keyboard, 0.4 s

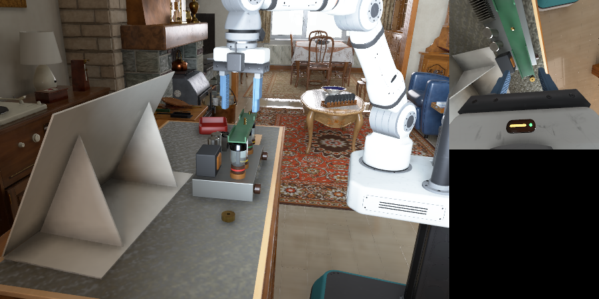R 35 185 791, 0 100 0, 92 0 -38, 60. Camera 1333, 0 34 94, 100 0 0

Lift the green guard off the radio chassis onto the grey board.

> d17 f5 w89 q10
